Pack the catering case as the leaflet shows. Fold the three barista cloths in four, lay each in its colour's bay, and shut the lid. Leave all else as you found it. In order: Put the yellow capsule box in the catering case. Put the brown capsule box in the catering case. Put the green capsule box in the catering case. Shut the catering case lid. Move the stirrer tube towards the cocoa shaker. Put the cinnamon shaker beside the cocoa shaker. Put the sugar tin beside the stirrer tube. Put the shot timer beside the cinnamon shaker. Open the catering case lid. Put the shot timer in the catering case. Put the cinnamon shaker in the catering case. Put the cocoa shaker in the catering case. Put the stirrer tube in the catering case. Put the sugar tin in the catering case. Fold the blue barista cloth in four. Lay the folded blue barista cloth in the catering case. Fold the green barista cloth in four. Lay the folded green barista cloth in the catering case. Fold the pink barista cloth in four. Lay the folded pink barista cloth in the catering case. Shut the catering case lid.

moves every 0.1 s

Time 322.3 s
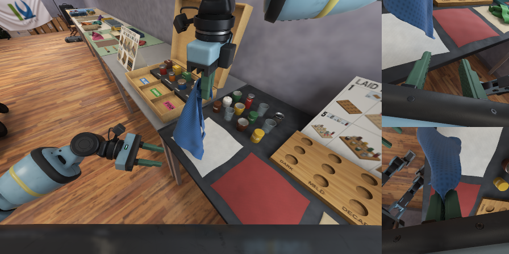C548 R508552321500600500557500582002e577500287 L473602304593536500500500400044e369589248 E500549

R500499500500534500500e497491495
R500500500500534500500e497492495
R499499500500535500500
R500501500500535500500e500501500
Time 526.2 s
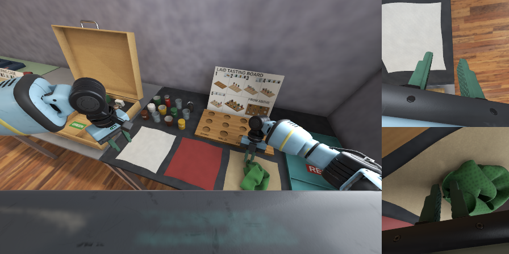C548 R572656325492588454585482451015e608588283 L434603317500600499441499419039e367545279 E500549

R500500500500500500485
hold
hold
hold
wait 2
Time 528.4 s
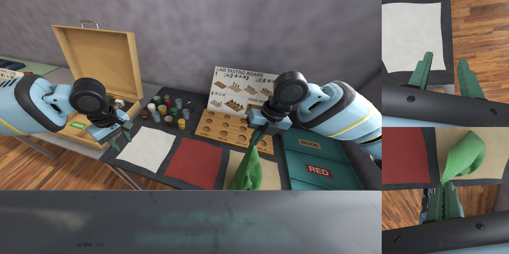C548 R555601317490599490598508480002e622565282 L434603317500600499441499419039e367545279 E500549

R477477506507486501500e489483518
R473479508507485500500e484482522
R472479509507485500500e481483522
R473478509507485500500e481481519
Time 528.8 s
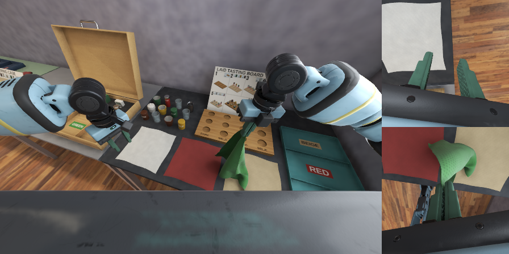C548 R545590319490600499600510503002e616557290 L434603317500600499441499419039e367545279 E500549

R474479508507484500500e481478517
R475480507507484499500e481482516
R474480508507485499500e478487517
R473479509506485500500e478487515
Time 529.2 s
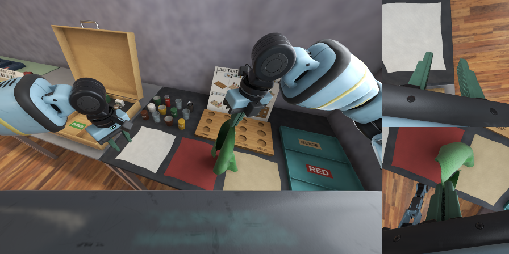C548 R532580324491599508595506530002e607549298 L434603317500600499441499419039e367545279 E500549

R473479508506485500500e480478512
R474479508507485500500e481476510
R474481508507485500500e480483510
R476482508507486500500
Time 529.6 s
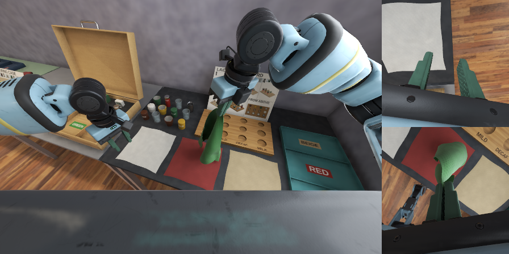C548 R520571327489598515586502551002e598541303 L434603317500600499441499419039e367545279 E500549

R485489505504491500500
R495496502
hold
hold
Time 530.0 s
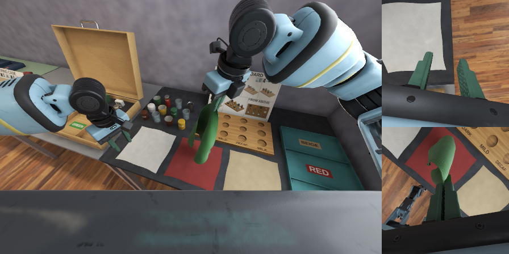C548 R516568329487598517582500558002e595539304 L434603317500600499441499419039e367545279 E500549

hold
hold
hold
hold
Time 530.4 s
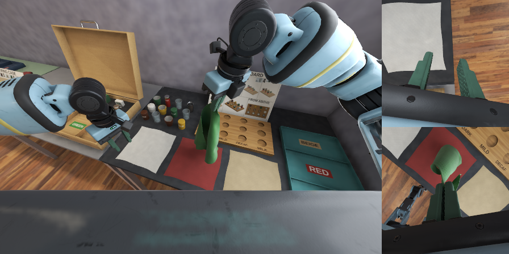C548 R516568329487598517582500558002e595539304 L434603317500600499441499419039e367545279 E500549

hold
hold
hold
hold
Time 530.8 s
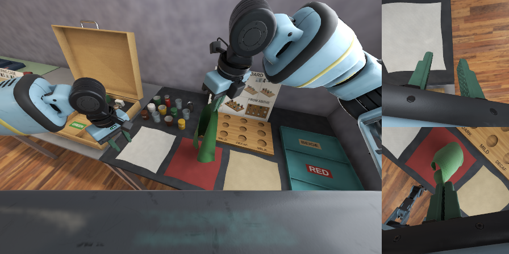C548 R516568329487598517582500558002e595539304 L434603317500600499441499419039e367545279 E500549

hold
hold
hold
hold
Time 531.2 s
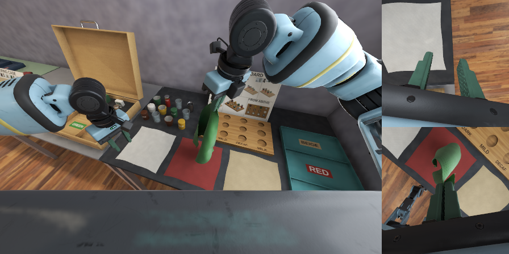C548 R516568329487598517582500558002e595539304 L434603317500600499441499419039e367545279 E500549

hold
hold
hold
hold
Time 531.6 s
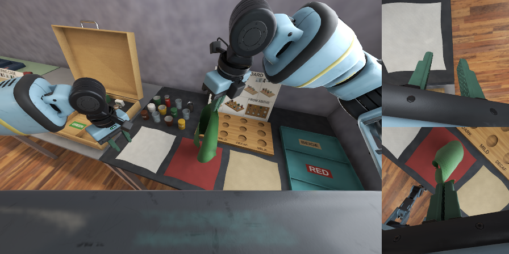C548 R516568329487598517582500558002e595539304 L434603317500600499441499419039e367545279 E500549

hold
hold
hold
hold
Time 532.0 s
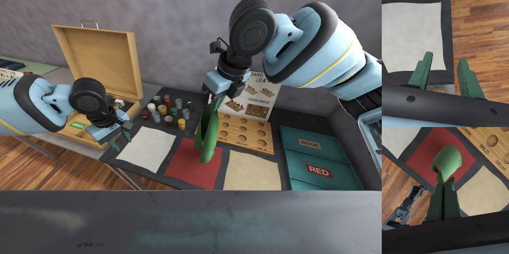C548 R516568329487598517582500558002e595539304 L434603317500600499441499419039e367545279 E500549

hold
hold
hold
hold
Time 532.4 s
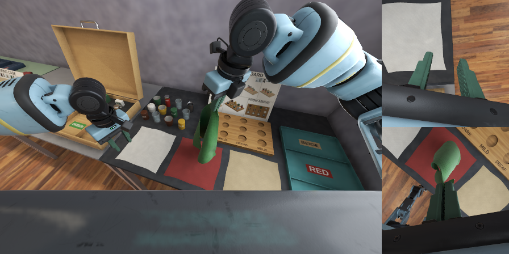C548 R516568329487598517582500558002e595539304 L434603317500600499441499419039e367545279 E500549

hold
hold
hold
hold
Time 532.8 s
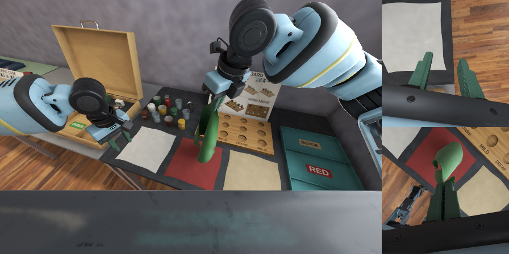C548 R516568329487598517582500558002e595539304 L434603317500600499441499419039e367545279 E500549

hold
hold
hold
hold
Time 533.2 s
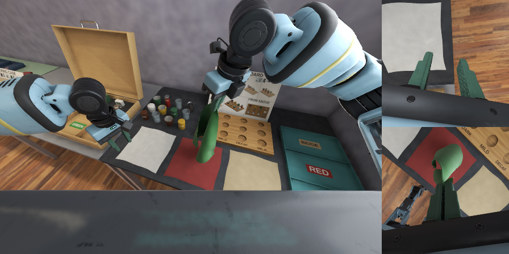C548 R516568329487598517582500558002e595539304 L434603317500600499441499419039e367545279 E500549

hold
hold
hold
hold
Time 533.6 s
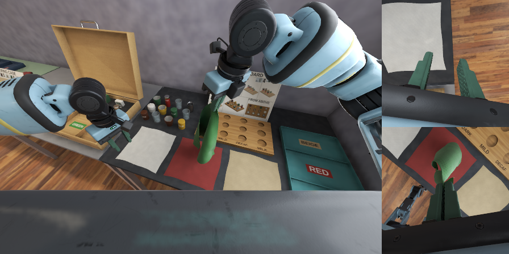C548 R516568329487598517582500558002e595539304 L434603317500600499441499419039e367545279 E500549

hold
hold
hold
hold
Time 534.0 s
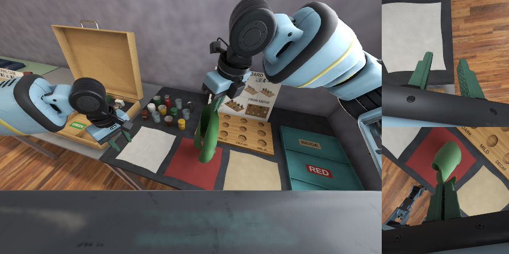C548 R516568329487598517582500558002e595539304 L434603317500600499441499419039e367545279 E500549

hold
hold
hold
hold
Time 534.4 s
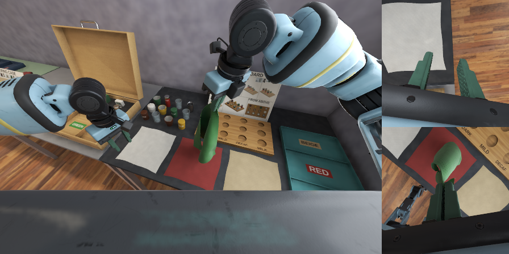C548 R516568329487598517582500558002e595539304 L434603317500600499441499419039e367545279 E500549

hold
hold
hold
hold
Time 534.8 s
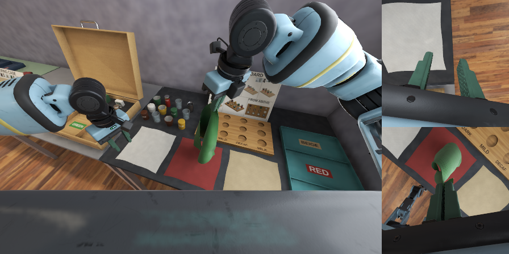C548 R516568329487598517582500558002e595539304 L434603317500600499441499419039e367545279 E500549

hold
hold
hold
hold
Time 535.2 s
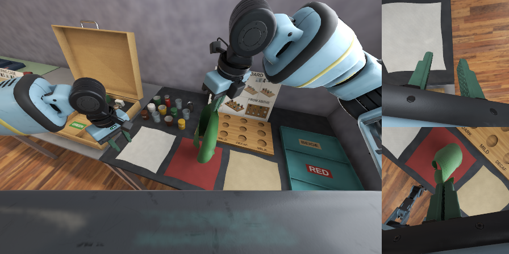C548 R516568329487598517582500558002e595539304 L434603317500600499441499419039e367545279 E500549

hold
hold
hold
hold
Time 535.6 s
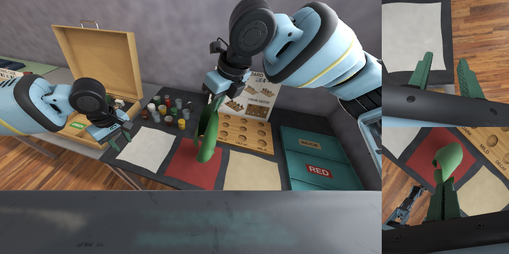C548 R516568329487598517582500558002e595539304 L434603317500600499441499419039e367545279 E500549

hold
hold
hold
hold
